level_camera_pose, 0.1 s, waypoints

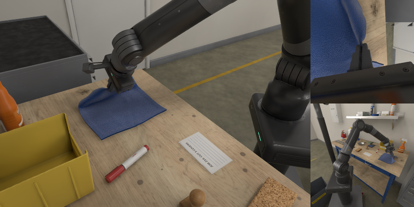R -137 396 630, -35 81 47, -47 -59 65, 4. Camera 1353, 1 59 81, 100 -2 0
R466599407465581547453441565004

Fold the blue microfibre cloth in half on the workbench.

R478602391462576552455436562000
